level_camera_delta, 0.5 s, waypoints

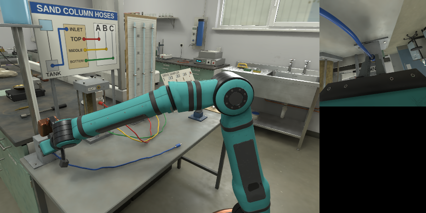R -434 473 684, -60 64 48, -63 0 -78, 14. Base. Camera 1371, 1 36 93, 100 -4 0

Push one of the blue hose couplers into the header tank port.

R492500507500501500486 B500500500
